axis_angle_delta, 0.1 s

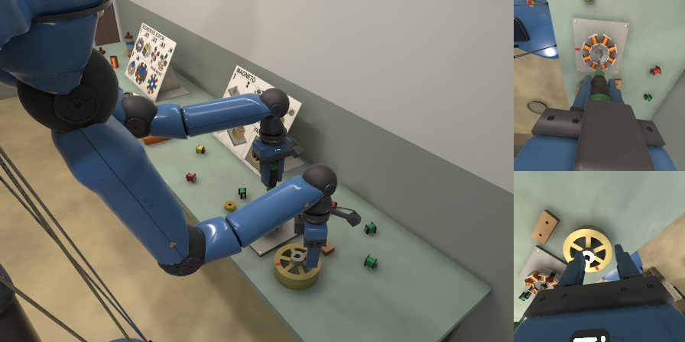R 474 -362 113, 0 -1 -100, -77 -63 1, 55. L 555 -169 203, 0 0 -100, 94 -34 0, 30. Base. Camera -109 -683 836, 62 53 -59, 65 -76 1

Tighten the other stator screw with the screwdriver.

right position: 0.1 0.0 0.0; rotation: 0.33 0.94 0.01 0.1
left position: 0.0 0.0 -0.4; rotation: 0.01 0.01 -1.00 15.8; gripper: 0.0
base: 0.0 0.0 0.0
